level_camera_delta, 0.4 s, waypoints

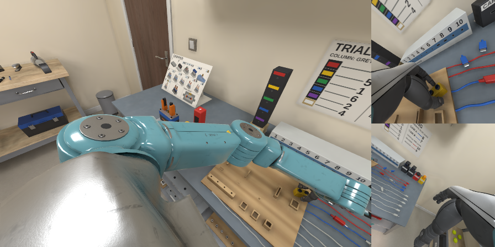R 501 179 -319, 0 100 0, 87 0 49, 96, tips 15 -12 123, 21 106 124, 4 106 125. L 445 550 244, 0 100 0, -37 0 -93, 21, tips 15 -22 125, 15 -72 126, 6 -43 74. Base. Head 61 40. Camera 584, 0 65 76, 100 0 0

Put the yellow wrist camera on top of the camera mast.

R500500500t500500500 L500500500500500500489t500492500i500509500m500500499
